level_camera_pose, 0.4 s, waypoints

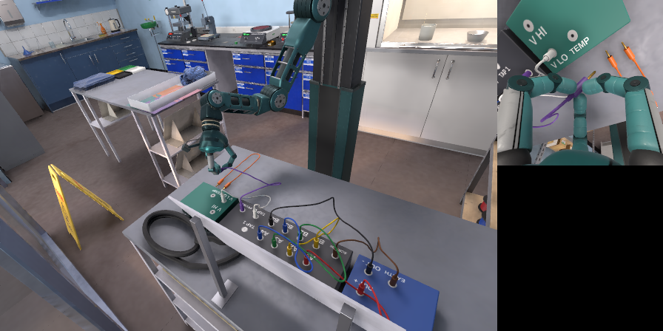R -167 544 704, 5 99 -11, 25 9 96, 11, tips 0 -14 136, 11 6 136, -13 7 136. Base. Camera 1503, -7 60 79, 99 12 0
R458636426505599489525509596011t500500500i500500500m500500500 B500500500

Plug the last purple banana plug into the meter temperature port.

R453637420520593470540520589000t500503498i501500500m503496497
